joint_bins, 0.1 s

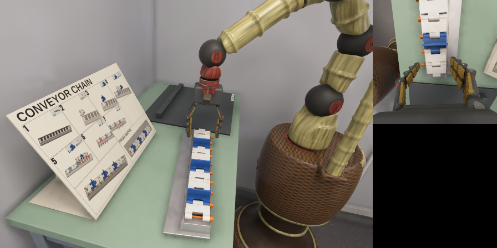R joints -32 -10 43 93 0 54 109, 440 254 65, 0 0 -100, 97 23 0, 88. Torso joints 100. Camera 310 915 485, 24 -83 -51, -95 -32 6

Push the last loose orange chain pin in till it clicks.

128 128 128 128 128 128 128 106 128
